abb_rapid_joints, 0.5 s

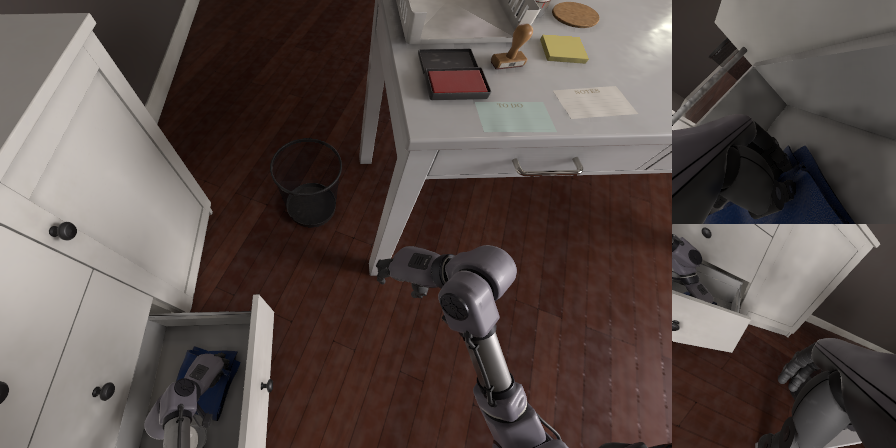R joints -11 10 139 30 -94 -24, 355 -223 487, 0 0 -100, 76 64 0, 60, tips 15 9 125, 24 84 125, 5 84 125, -11 40 66, -27 37 60. L joints -1 11 62 53 -40 -73, 372 292 132, 3 2 -100, -77 63 -1, 1, tips 15 -40 122, 21 -58 125, 5 -56 123, -12 -43 56, -28 -40 51. Torso joints 50. Base. Head -20 62. Camera 220 -22 1145, 44 -16 -88, -34 -94 0
T_ROB_R: MoveAbsJ [-11.3,9.6,139.3,30.0,-94.4,-24.2], vmax, fine, tool0;
T_ROB_R: g_MoveTo 60.3;
T_ROB_R: Set_thumb [15.5,8.9,124.5];
T_ROB_R: Set_index [23.9,84.1,125.4];
T_ROB_R: Set_middle [5.0,84.2,125.2];
T_ROB_R: Set_ring [-11.3,39.8,66.3];
T_ROB_R: Set_little [-27.0,37.3,59.9];
T_ROB_L: MoveAbsJ [-1.3,11.1,62.5,53.3,-39.5,-72.8], vmax, fine, tool0;
T_ROB_L: g_MoveTo 1.4;
T_ROB_L: Set_thumb [14.9,-40.5,122.4];
T_ROB_L: Set_index [21.4,-57.6,124.7];
T_ROB_L: Set_middle [5.0,-56.1,123.4];
T_ROB_L: Set_ring [-11.8,-42.6,55.9];
T_ROB_L: Set_little [-27.7,-40.2,51.4];
Set_torso [50.2];
Set_base [0.0,0.0,0.0];
Set_head [-20.1,61.9];

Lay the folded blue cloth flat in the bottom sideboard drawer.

T_ROB_R: g_MoveTo 60.2;
T_ROB_R: Set_thumb [15.6,8.9,124.5];
T_ROB_R: Set_index [23.8,84.7,125.4];
T_ROB_R: Set_middle [5.0,85.0,124.4];
T_ROB_R: Set_ring [-11.3,39.6,66.6];
T_ROB_R: Set_little [-27.0,37.3,60.2];
T_ROB_L: MoveAbsJ [-3.9,11.2,69.4,49.3,-42.0,-67.1], vmax, fine, tool0;
T_ROB_L: g_MoveTo 0.0;
T_ROB_L: Set_thumb [16.9,-51.9,118.4];
T_ROB_L: Set_index [20.4,-50.7,122.6];
T_ROB_L: Set_middle [5.0,-51.1,121.3];
T_ROB_L: Set_ring [-11.6,-42.6,55.8];
T_ROB_L: Set_little [-27.5,-40.3,51.3];
